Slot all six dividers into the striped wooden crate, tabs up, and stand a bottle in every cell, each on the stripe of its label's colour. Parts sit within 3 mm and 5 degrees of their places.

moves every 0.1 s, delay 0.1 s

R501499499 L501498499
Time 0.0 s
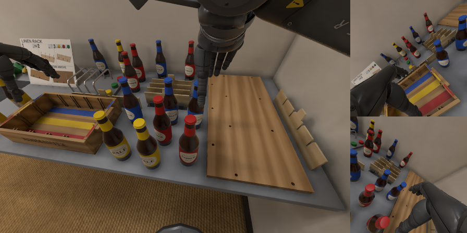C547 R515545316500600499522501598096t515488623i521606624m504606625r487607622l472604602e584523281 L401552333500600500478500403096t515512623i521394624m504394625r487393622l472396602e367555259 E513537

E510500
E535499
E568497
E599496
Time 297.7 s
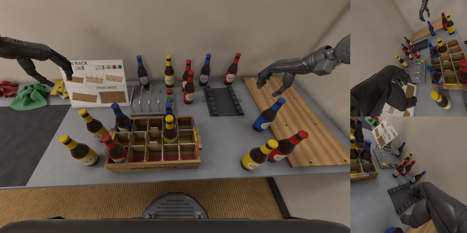C552 R589584347501600501442499581043t515518625i521576626m504576626r487576622l472578609e634550258 L406570342507600505418509443040t515481625i521426625m504426626r487425622l472424610e365549257 E500552

R551503503499512500500
R540509502499509500500
R527516501500506499500
R513521501500503499500
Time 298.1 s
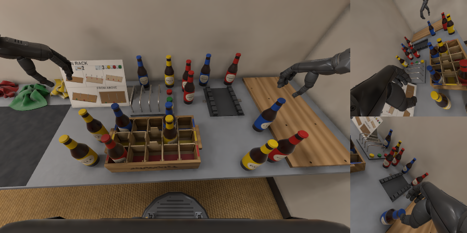C552 R608586348500600500455500589043t515518625i521576626m504576626r487576622l472578609e636550253 L406570342507600505418509443040t515481625i521426625m504426626r487425622l472424610e365549257 E500552

R505522501
R500518500i500501500
R500512499
R500506499
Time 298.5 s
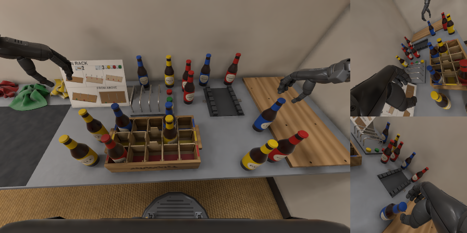C552 R612595348501600500458501591043t515518625i521576626m504576626r487576622l472578609e636552251 L406570342507600505418509443040t515481625i521426625m504426626r487425622l472424610e365549257 E500552

hold
hold
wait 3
R498500501
hold
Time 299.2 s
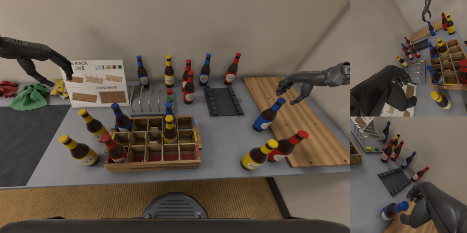C552 R612596348501600500458501591044t515518625i521577626m504576626r487576622l472578609e636552251 L406570342507600505418509443040t515481625i521426625m504426626r487425622l472424610e365549257 E500552

hold
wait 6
R500501500
R500505500
R501509500
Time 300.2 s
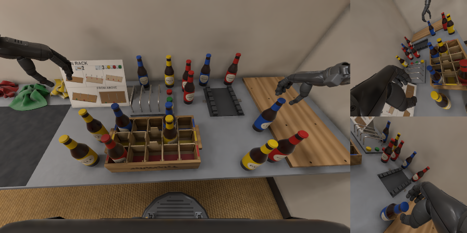C552 R611597348501600500458501591044t515518625i521577626m504576626r487576622l472578609e636552252 L406570342507600505418509443040t515481625i521426625m504426626r487425622l472424610e365549257 E500552

R501511500
R501511500
R501511500
R501509500
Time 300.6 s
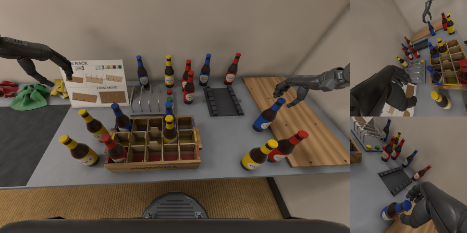C552 R612601349501600500458501591044t515518625i521577626m504576626r487576622l472578609e636553252 L406570342507600505418509443040t515481625i521426625m504426626r487425622l472424610e365549257 E500552

R500506501
hold
R500501500
hold
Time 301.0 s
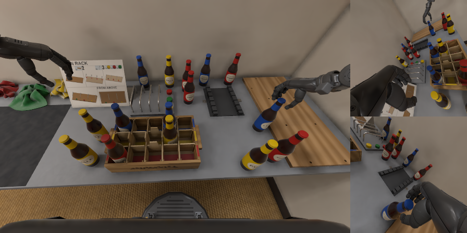C552 R612604349501600500458501591044t515518625i521577626m504576626r487576622l472578609e636553252 L406570342507600505418509443040t515481625i521426625m504426626r487425622l472424610e365549257 E500552

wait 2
Rt500502500i500498500m500499500r500497500l500497500
Rt500506499i500496499m500498499r500494500l500494500
Rt500503500i500497500m500497500r500497500l500498500
Rt500505500i500495500m500495500r500494500l500495500
Ri500496500m500495500r500494500l500495500
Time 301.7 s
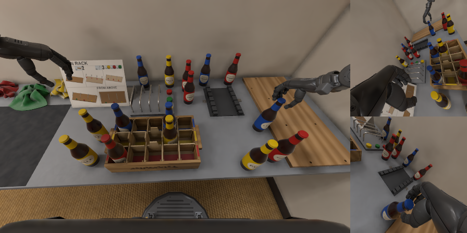C552 R612604349501600500458501591038t515521624i521573625m504574625r487572622l472574609e636553252 L406570342507600505418509443040t515481625i521426625m504426626r487425622l472424610e365549257 E500552

Rt500504500i500495500m500494500
Rt500504500i500495500m500495500r500494499l501495500
Rt500504500i500495500m500495500r500494500l501495500
Rt500504500i500497500m500499500r500494500l500495500
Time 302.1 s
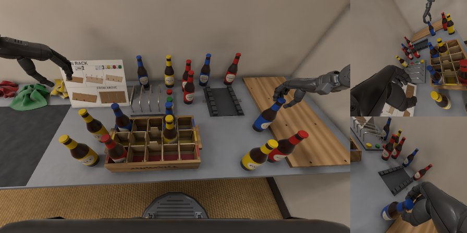C552 R612604349501600500458501591028t515525624i521569626m504568626r487566622l472569609e636553252 L406570342507600505418509443040t515481625i521426625m504426626r487425622l472424610e365549257 E500552

Rt500504500i500501500r500495500l500495500
Rt500505500r500494500l500495500
Rt500505500r500494500l500495500
Rt500501500i500498500m500499500r500497500
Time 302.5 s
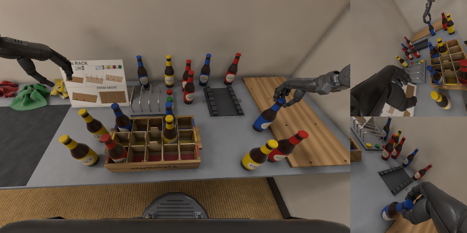C552 R612604349501600500458501591023t515529625i521568626m504568626r487558622l472562609e636553252 L406570342507600505418509443040t515481625i521426625m504426626r487425622l472424610e365549257 E500552

Rt500506498i500494499m500496499r500505500l500502500
Rt501512496i500491498m500494498
R501500500t501514496i500491498
Rt501511497i499493498
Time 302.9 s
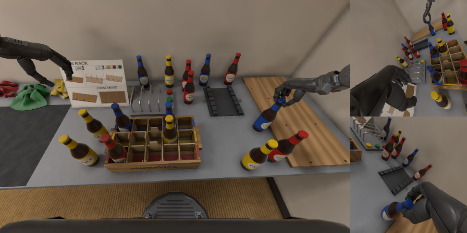C552 R612604349501600500458501591021t515531624i521567626m504567626r487559622l472562609e636553252 L406570342507600505418509443040t515481625i521426625m504426626r487425622l472424610e365549257 E500552

Rt500510497l500501500
hold
R500498499
R500495499
R500488499
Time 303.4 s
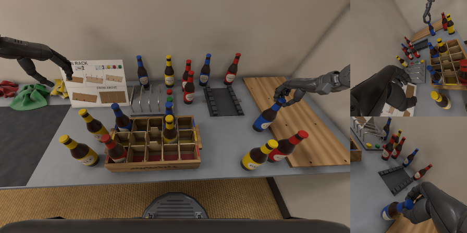C552 R612604349501600500458501591020t515532624i521566625m504567625r487561622l472563609e636553252 L406570342507600505418509443040t515481625i521426625m504426626r487425622l472424610e365549257 E500552

R500480500i500493498
R499471500t501513496i500492498
R499463499t501514496m500494498
R499459499t501515495i499492498
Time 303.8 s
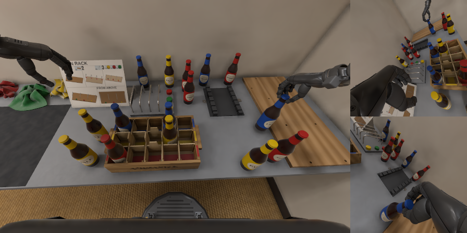C552 R612597349501600500458501591020t515532624i521566625m504567626r487561622l472563609e636552251 L406570342507600505418509443040t515481625i521426625m504426626r487425622l472424610e365549257 E500552

R499459499t501516495i499491498m500493498r500499500l500499500
R496460499
R492460499
R486464499500498500500
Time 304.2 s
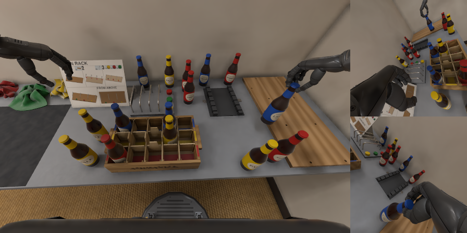C552 R611582348501600500458500591019t515532624i521566626m504567626r487560622l472562609e635551253 L406570342507600505418509443040t515481625i521426625m504426626r487425622l472424610e365549257 E500552

R479469498500495500500
R471476497501492500500
R465482497501490500500e498494510
R459488496501488500500
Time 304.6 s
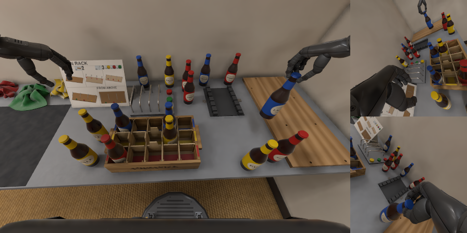C552 R605572348501600501453500588019t515532624i521566626m504567626r487560622l472562609e634549257 L406570342507600505418509443040t515481625i521426625m504426626r487425622l472424610e365549257 E500552

R455493496501487500500
R453497496500487500500
R453497496500487500500
R453497496501487501500
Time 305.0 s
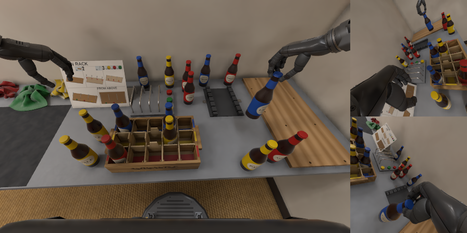C552 R585570347501600502437499577019t515533624i521566626m504567626r487560622l472562609e633548262 L406571342507600505418509443040t515481625i521426625m504426626r487425622l472424610e365549257 E500552

R452497495501488501500e493496519
R452497495501488501500
R453496496501488500500
R453497496501487500500
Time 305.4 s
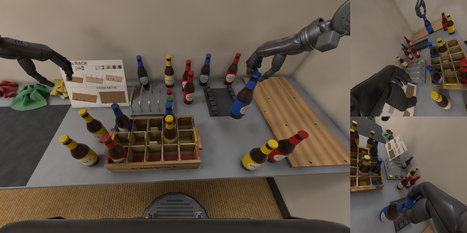C552 R567570346500600503424498565019t515533624i521566626m504567626r487560622l472562609e630547270 L406570342507600505418509443040t515481625i521426625m504426626r487425622l472424610e365549257 E500552

R453497496501487500500
R453497496501487500500
R453496496501488501500
R454496496501488501500e480495526
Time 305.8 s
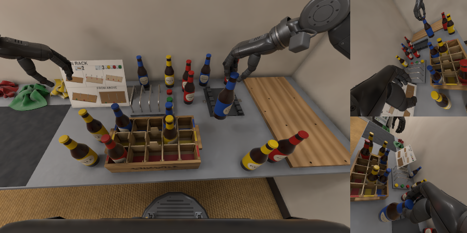C552 R548570345500600504414498551019t515533624i521566626m504567626r487560622l472562609e624547280 L406570342507600505418509443040t515481625i521426625m504426626r487425622l472424610e366549257 E500552

R454496496501488501500
R454496496502487500500
R454498496501487500500
R455498496501488500500
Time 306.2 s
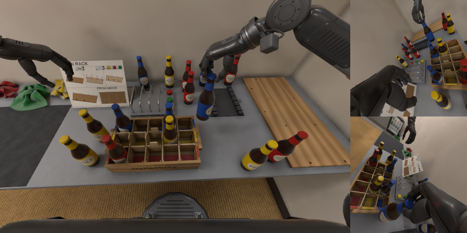C552 R532570344499600505407497538019t515533624i521566626m504567626r487560622l472562609e615546291 L406571342507600505418509443040t515481625i521426625m504426626r487425622l472424610e366549257 E500552

R457499495501488501500
R466501495501490501500t500514495i500490497m501493497e478499517
R480505496
R493506497
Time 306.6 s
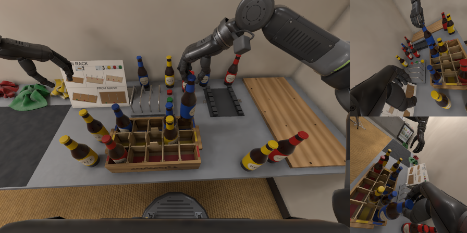C552 R514571343498600505402497521019t515532624i521565625m504567626r487560622l472562609e604546300 L406571342507600505418509443040t515481625i521426625m504426626r487425622l472424610e366549257 E500552

R500506498
hold
R501500499
hold
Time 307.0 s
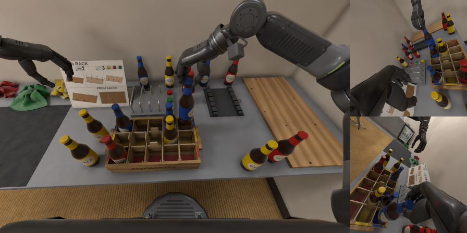C552 R513574342498600506402496521018t515532624i522565625m504567626r487560622l472562609e603547301 L406571342507600505418509443040t515481625i521426625m504426626r487425622l472424610e366549257 E500552

hold
hold
hold
hold
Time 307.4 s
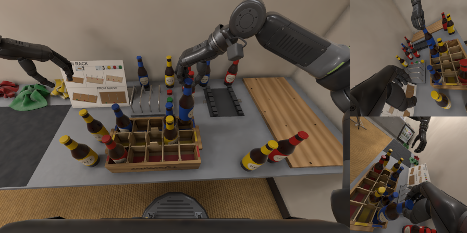C552 R513574342498600506402496521018t515532624i522565625m504567626r487560622l472562609e603548301 L406571342507600505418509443040t515481625i521426625m504426626r487425622l472424610e366549257 E500552

R503497498
hold
R503497498
hold
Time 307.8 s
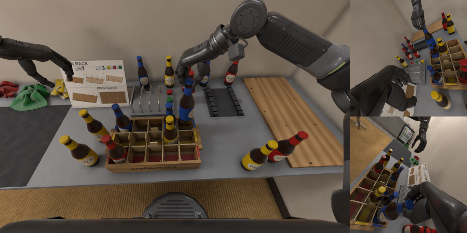C552 R513574342498600506402496521018t515532624i522565625m504567626r487560622l472562609e604548301 L406571342507600505418509443040t515481625i521426625m504426626r487425622l472424610e366549257 E500552

hold
hold
hold
hold
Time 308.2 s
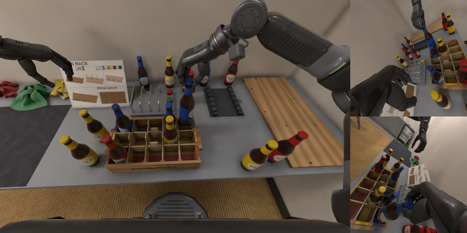C552 R513574342498600506402496521018t515532624i522565625m504567626r487560622l472562609e604548301 L406571342507600505418509443040t515481625i521426625m504426626r487425622l472424610e366549257 E500552

hold
hold
hold
R501499498t502515496i499492498
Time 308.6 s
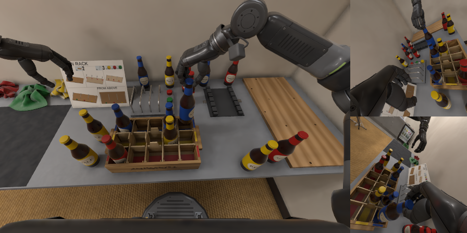C552 R513574342498600506402496521018t515532624i522565625m504567626r487560622l472562609e604548301 L406571342507600505418509443040t515481625i521426625m504426626r487425622l472424610e366549257 E500552

R501501498
R501503498501500500500
R501503498
R501504498
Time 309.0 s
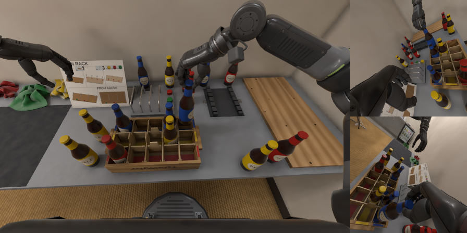C552 R513575342498600506402497521018t516532624i521565625m504567626r487560622l472562609e604548301 L406571342507600505418509443040t515481625i521426625m504426626r487425622l472424610e366549257 E500552

R501504498
R501505498
R501505498
R501505498501500501500
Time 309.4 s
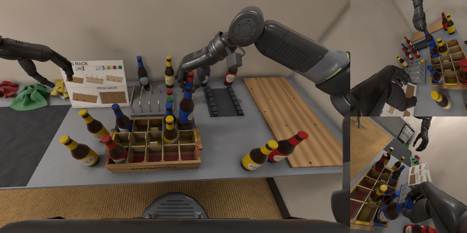C552 R513578342498600506402496521018t516533624i521565625m504567626r487560622l472562609e604550300 L406571342507600505418509443040t515481625i521426625m504426626r487425622l472424610e366549257 E500552

R501504498
R501504498
R501504498
R501505499
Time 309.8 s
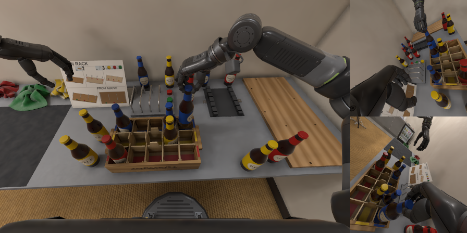C552 R513581342497600507402496521018t516533624i521565625m504567626r487560622l472562609e605551300 L406571342507600505418509443040t515481625i521426625m504426626r487425622l472424610e366549257 E500552

R501504499501500500500
R501503499
R501501498t500514495i499491497m500492497
hold
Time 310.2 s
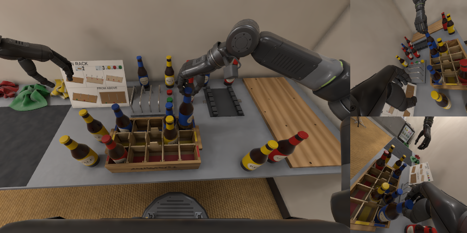C552 R513583342497600508402496521018t516533624i521565625m504567626r487560622l472562609e605553300 L406571342507600505418509443040t515481625i521426625m504426626r487425622l472424610e366549257 E500552

hold
hold
hold
hold
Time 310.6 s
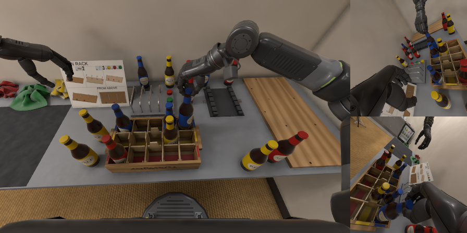C552 R513584341497600508402496521018t516532624i521565625m504566626r487560622l472562609e606553300 L406571342507600505418509443040t515481625i521426625m504426626r487425622l472424610e366549257 E500552

hold
hold
hold
R501498499
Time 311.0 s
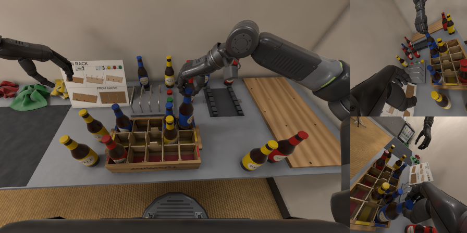C552 R513584342497600508402496521018t516532624i521565625m504566626r487560622l472562609e606553300 L406571342507600505418509443040t515481625i521426625m504426626r487425622l472424610e366549257 E500552

R501499499
R501501499
R501503499
R502504499
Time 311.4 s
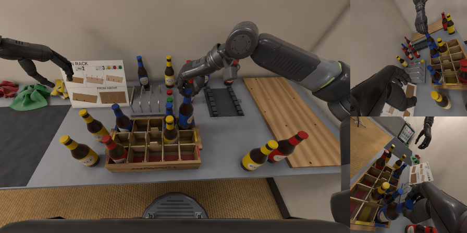C552 R513585342497600508402496521018t516532624i521565625m504566626r487560622l472562609e606553300 L406571342507600505418509443040t515481625i521426625m504426626r487425622l472424610e366549257 E500552

R502503498
R502503498
R501503499t499515495
R501502499
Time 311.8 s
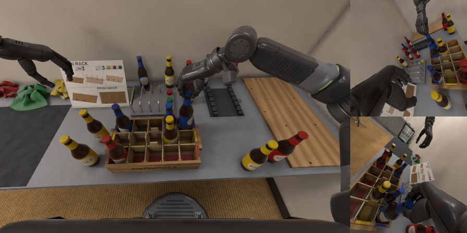C552 R513587342497600508402496521018t516532624i521565625m504566626r487560622l472562609e606554299 L406571342507600505418509443040t515481625i521426625m504426626r487425622l472424610e366549257 E500552

R501500499
hold
hold
hold
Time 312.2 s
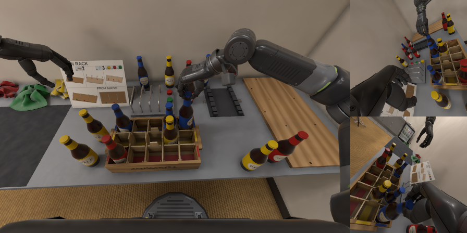C552 R513588342497600508402496521018t515532624i521565625m504566626r487560622l472562609e606555299 L406571342507600505418509443040t515481625i521426625m504426626r487425622l472424610e366549257 E500552

hold
hold
hold
hold
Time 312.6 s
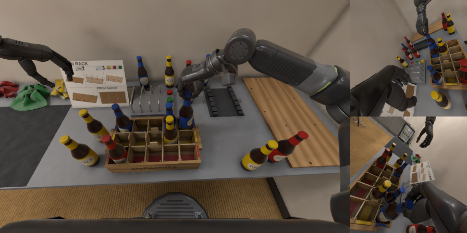C552 R513588342497600508402496521018t515532624i521565625m504566626r487560622l472562609e606555299 L406571342507600505418509443040t515481625i521426625m504426626r487425622l472424610e366549257 E500552

hold
R501501499e500498500
R501505499
R501509499
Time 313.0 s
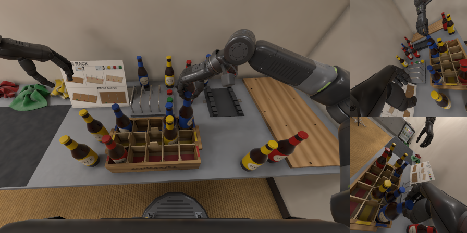C552 R513589342497600508402496521018t515532624i521565625m504566626r487560622l472562609e606555299 L406571342507600505418509443040t515481625i521426625m504426626r487425622l472424610e366549257 E500552

R501512500
R502513500
R502514499
R501513498
